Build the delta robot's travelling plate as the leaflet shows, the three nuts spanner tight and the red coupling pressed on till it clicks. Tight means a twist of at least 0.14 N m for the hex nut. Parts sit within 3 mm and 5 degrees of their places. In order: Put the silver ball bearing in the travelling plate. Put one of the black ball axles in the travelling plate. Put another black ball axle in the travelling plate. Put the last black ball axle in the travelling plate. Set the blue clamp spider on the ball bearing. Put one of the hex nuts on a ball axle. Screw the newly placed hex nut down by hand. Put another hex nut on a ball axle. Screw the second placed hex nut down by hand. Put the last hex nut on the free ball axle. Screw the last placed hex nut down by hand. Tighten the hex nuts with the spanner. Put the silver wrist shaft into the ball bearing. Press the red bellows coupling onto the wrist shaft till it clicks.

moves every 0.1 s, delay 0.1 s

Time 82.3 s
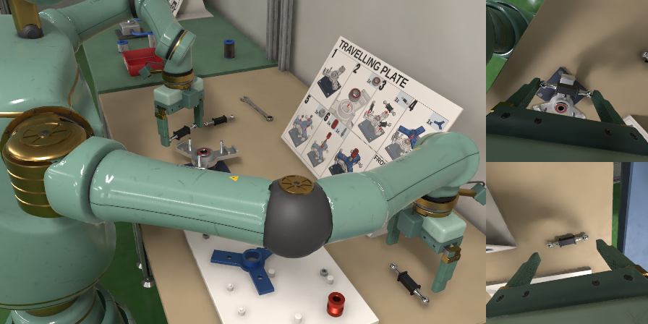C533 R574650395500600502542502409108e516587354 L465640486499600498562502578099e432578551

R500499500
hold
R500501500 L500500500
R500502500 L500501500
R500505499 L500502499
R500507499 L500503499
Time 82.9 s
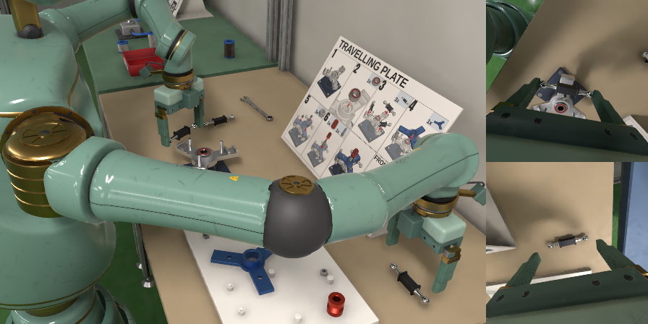C533 R574650395500600502542502409108e516588354 L465640487499600498562502578099e432578551

R500509499 L500503499
R500510499 L500503500
R499511499 L500504500
R499511500 L500504500
R499511500 L500504499
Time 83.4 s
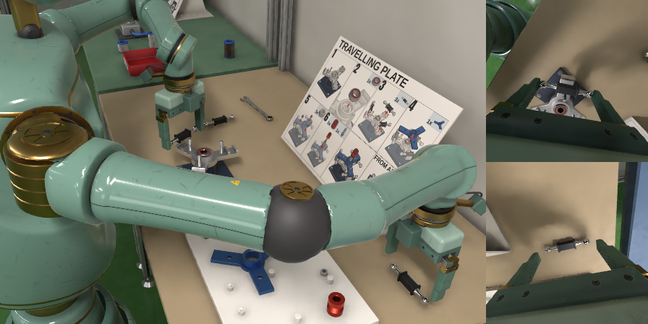C533 R575656394500600502542502409108e516590355 L466642486499600498562502578099e432579551

R500511500 L500503499
R500509500 L500503500
R499507500 L499503500
R499506500 L499502500
R500504500 L499501500
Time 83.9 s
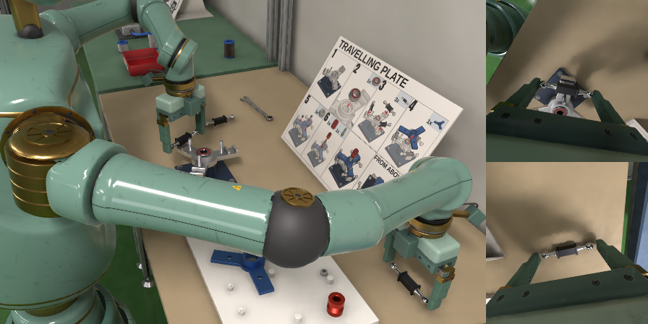C533 R574661395500600502542502409108e516593355 L466644486499600498562502578099e433581551

R500502500
hold
hold
hold
L500500500
L500500499
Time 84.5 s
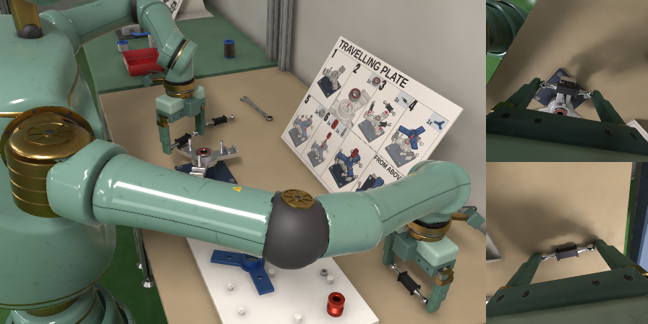C533 R575662395500600502542502409108e516594356 L466645486499600498562502578099e433581551

L500501499
L500502499
hold
L499501500
L499502500
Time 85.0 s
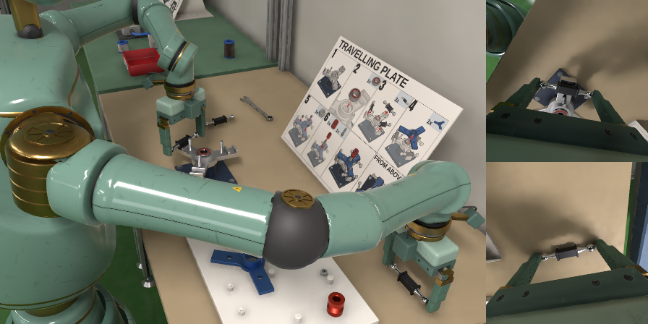C533 R575662395500600502542502409108e516594356 L466646486499600498562502578099e433582551

L499502500
L500502500
L500502500
L500502499
hold
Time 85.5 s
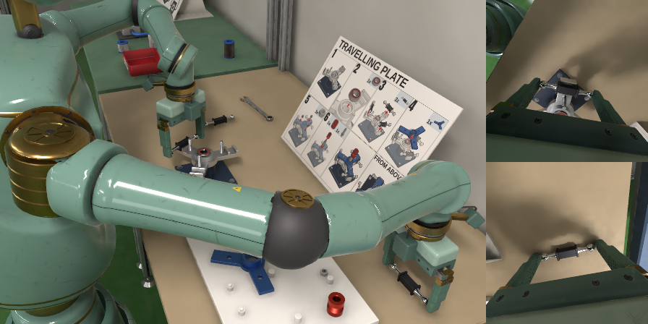C533 R575662395500600502542502409108e516594356 L466647486499600498562502578099e433583551

L500501500
L500502500
L500502499
L500499500
hold
hold
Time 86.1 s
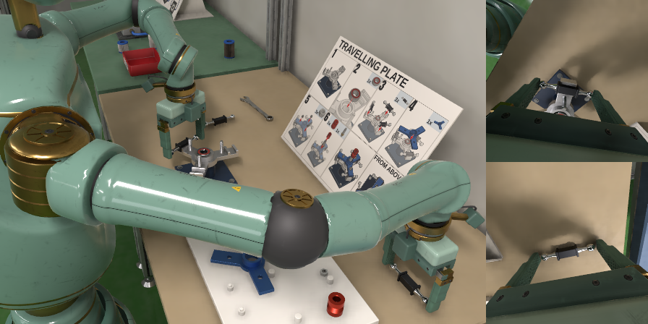C533 R575662395500600502542502409108e516594356 L466648486499600498562502578099e433583551

hold
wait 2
R500499500500500500496 L500500499500500499514
hold
R499500500500500500496
hold
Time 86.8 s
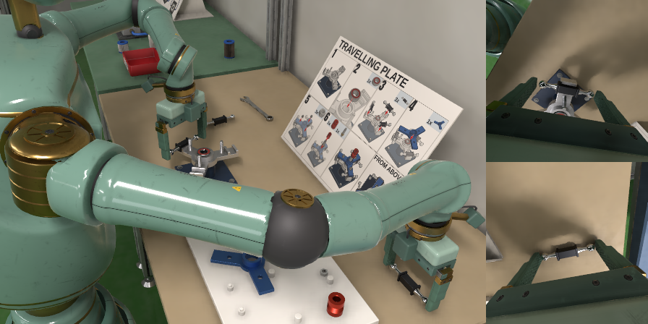C533 R575662395500600502542502409104e516594356 L466648486500600498562502578110e433583551

R499500500500500500496
hold
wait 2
R500492500 L500496500
R500484499 L499491500
R500475500 L499486500
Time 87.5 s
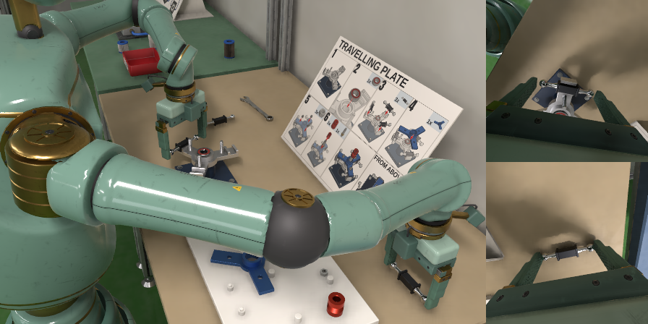C533 R575659395500600502542502409099e516592355 L466646486500600498562502578110e433582551

R497469500 L499483500
R490468501500497500500 L500481502
R481471502500494500500 L501482504
R470477503500491500500 L502485507500501501500
R463481505500489501500 L503488511500503501500
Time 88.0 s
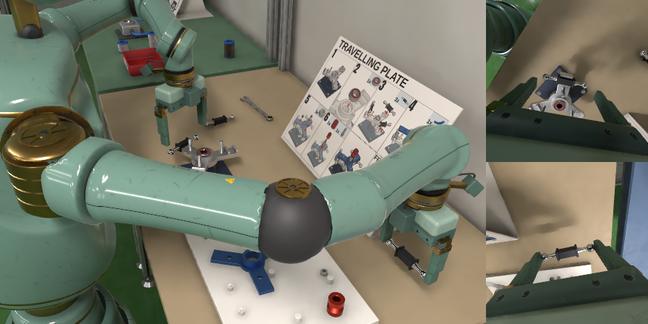C533 R569646395501600502547501412099e515586350 L466638487500600498563502578110e432577551

R460484506500489501500 L504493515500504500500
R460485506500488501500 L505496518500505500500
R460485506500488501500 L505499521500505500500
R460485507500488501500 L506500522500505500500
R460486509500488501500 L506500522500505500500
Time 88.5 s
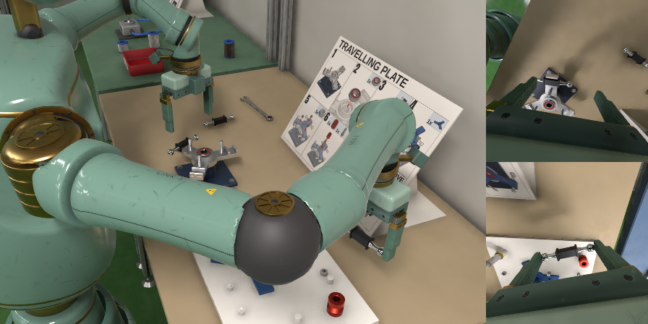C533 R549638398501600502565501424099e510582339 L469635496499600497569503573110e426577554

R461488511500488500500 L507500522500505500500
R464492517500489501500 L507500522501505500500
R466496523500489501500 L506500522501505499500
R467498527500489501500 L506500522500505499500
R466499528500490500500 L506500522500505500500
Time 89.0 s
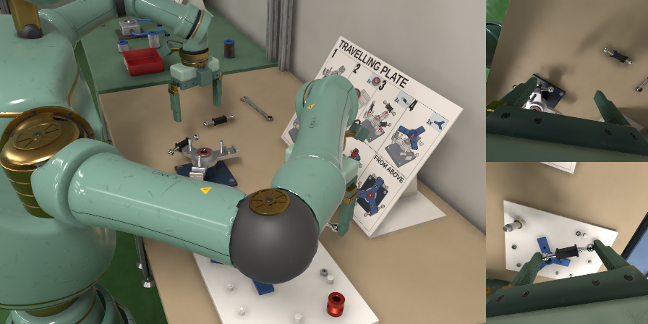C533 R530634407500600502579501439099e509580338 L473635508499600497575502566110e419579557

R467499527501490500500 L507500522500505500500
R468500527501490501500 L507500521501505500500
R468500528500489501500 L506500522501505500500
R467500528500489500500 L506501522500505500500
R467499528501490500500 L506501522500505500500
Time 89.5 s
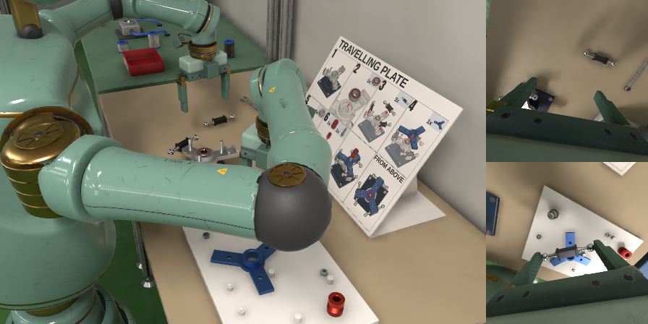C533 R513634421500600501589501455099e514579349 L476636520498600498581503558110e415581559

R467499527501490500500 L506501521500505500500
R467499527500490501500 L506503520500504499500
R467498528500489501500 L505506519500504499500
R467498528500489500500 L505509518
R467499528501490500500 L505511517501501500500
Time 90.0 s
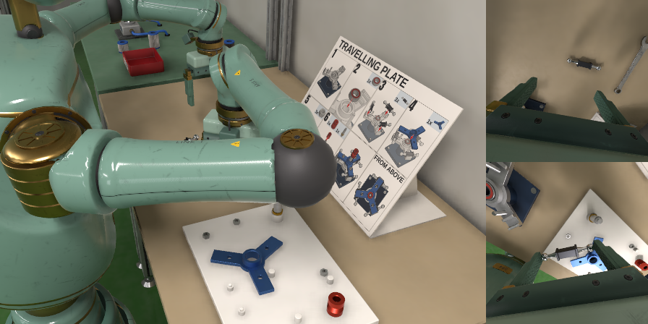C533 R496633436499600501596501473099e518579366 L479638531498600497586503551110e413584560

R469501528501490500500 L504513516
R471503528500490501500 L503515515
R475506528500494501500 L504515515
R479509527 L504514513
R484511524501499500500 L503511511
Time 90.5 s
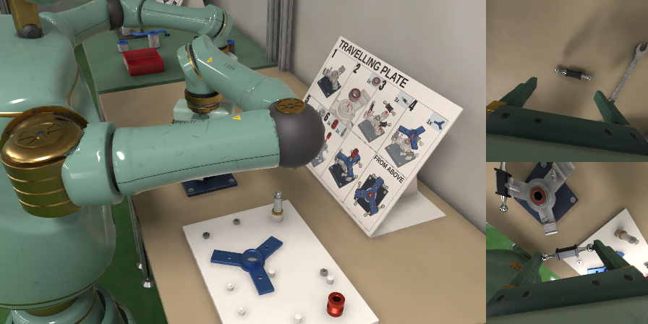C533 R481635451498600501599502488099e517580387 L482646539498600498586503551110e412589560

R488511520 L502509509
R492508515 L501506507
R494505510 L501505504
R496502505
L500500500
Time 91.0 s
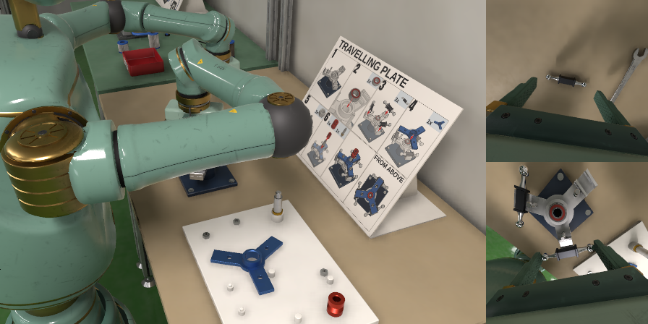C533 R476640460498600502599502488099e515583399 L483650543498600498586503551110e413591560

R500500499
hold
hold
hold
R499500500 L499502499
R499501500 L499504498
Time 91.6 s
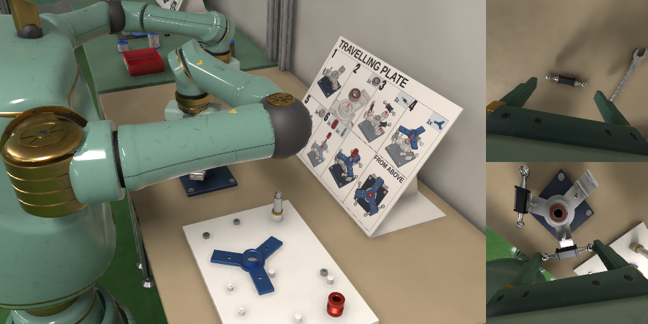C533 R476640460498600502599502488099e515583399 L483650543498600498586503551110e412591560

R499502500 L499507498
R499503501 L500510498
R499504501 L500512499
R500505500 L500513499
R500505500 L499512499
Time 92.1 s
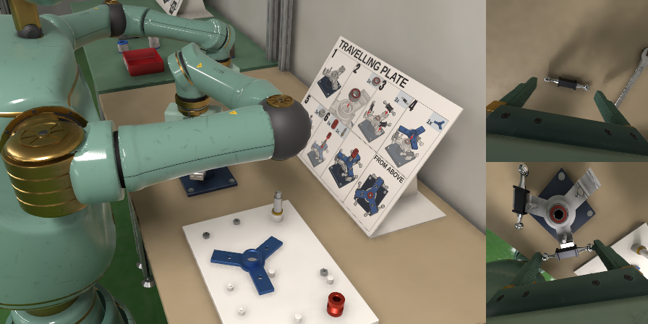C533 R476642460498600502599502488099e515584400 L483655543498600498586503551110e413593560

R500504499 L499511499
R499503499 L500509500
R499503500 L500508500
R499502500 L500506500
R500501500 L500504500
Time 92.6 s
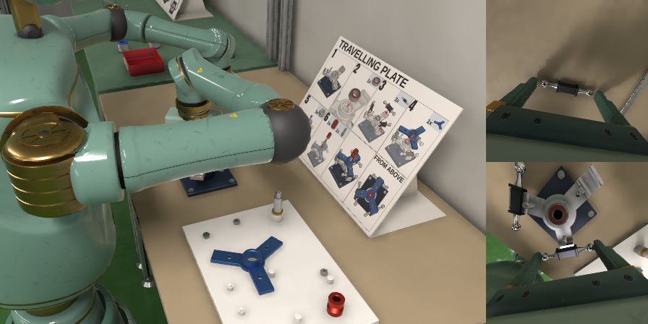C533 R476645460498600502599502488099e515586400 L483661542498600498586503551110e413596559

R500500499
L499500499
hold
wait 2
R499500500
R499501500
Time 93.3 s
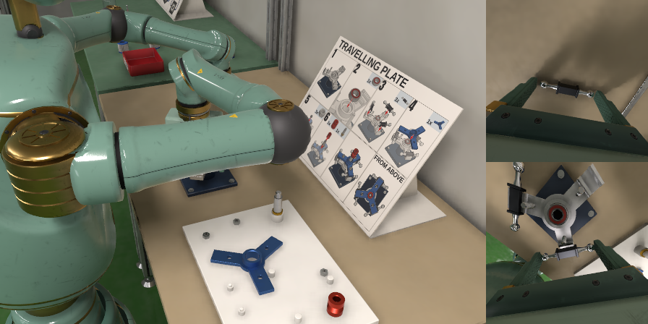C533 R476645460498600502599502488099e515586400 L483662542498600498586503551110e413597559

hold
R500502499
R500502499
R499502500
R499502500
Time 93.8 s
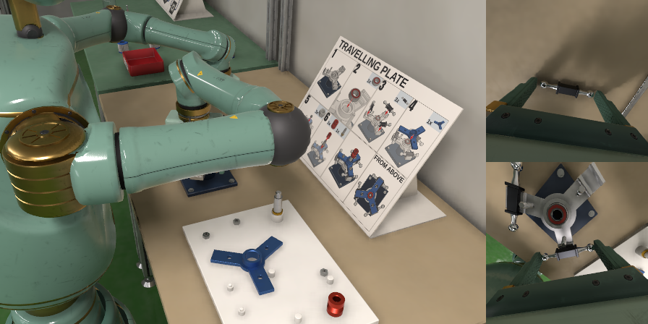C533 R476646460498600502599502488099e515587400 L483662542498600498586503551110e413597559

hold
R500501500
R500502500
R499502499
R499501499
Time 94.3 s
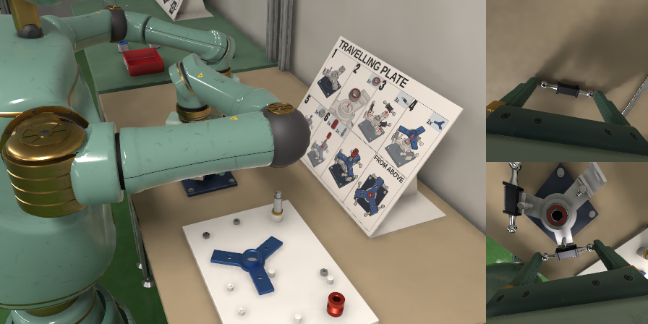C533 R476647460498600502599502488099e515588400 L483662542498600498586503551110e413597559

R499501500
R500502499
R500499500
hold
hold
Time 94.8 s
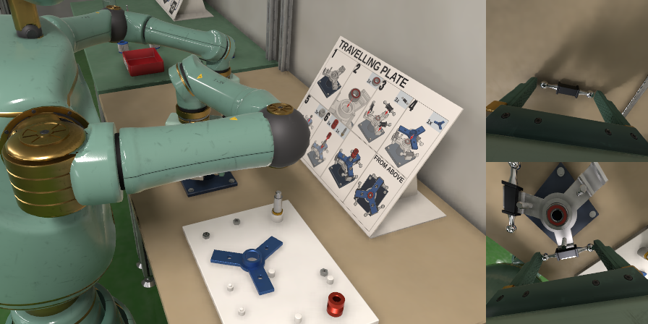C533 R476648460498600502599502488099e515588400 L483662542498600498586503551110e413597559

hold
R499499499
hold
R499500500500500500514 L500499500500500500496
hold
L499499499500500500496
R500499499 L499500499
